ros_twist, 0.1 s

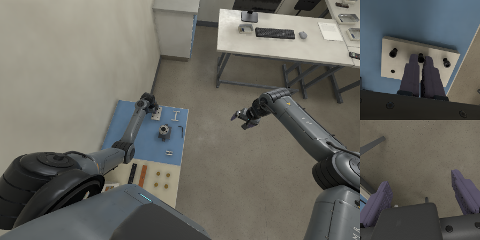R 587 -195 233, 0 0 -100, 0 -100 0, 94. L 449 388 37, 0 0 -100, 93 36 0, 9. Base. Camera 207 25 933, 29 16 -94, 47 -88 0

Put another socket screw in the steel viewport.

right_twist: {linear: {x: 0.000, y: 0.000, z: 0.000}, angular: {x: 0.00, y: 0.00, z: 0.00}}
right_gripper: {position: 0.094}
left_twist: {linear: {x: 0.000, y: 0.000, z: 0.000}, angular: {x: 0.00, y: 0.00, z: 0.00}}
left_gripper: {position: 0.000}
cmd_vel: {linear: {x: 0.000, y: 0.000}, angular: {z: 0.00}}
